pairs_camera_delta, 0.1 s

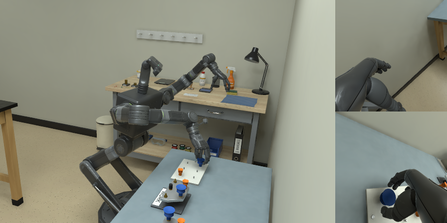R 176 250 1568, -4 95 32, 56 29 -78, 50, tips 15 14 124, 24 79 125, 6 80 125, -10 40 66, -22 40 59. L 361 -159 2096, -5 95 32, -86 -20 48, 96, tips 15 12 123, 21 -106 124, 4 -106 125, -13 -107 122, -28 -104 102. Base. Camera 1635, 4 -95 -32

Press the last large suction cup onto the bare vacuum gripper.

R: position x=-1 y=+5 z=+2 grip=-8 thumb thumb_x=+0 thumb_y=+4 thumb_z=+0 index index_x=+0 index_y=-5 index_z=+0 middle middle_x=+0 middle_y=-4 middle_z=+0 ring ring_x=+0 ring_y=+0 ring_z=+0 little little_x=+0 little_y=+0 little_z=-1 | L: position x=+0 y=+0 z=+0 rotation rx=+0.0 ry=+0.0 rz=-0.1 | base forward=+0 left=+0 turn_left=+0.0
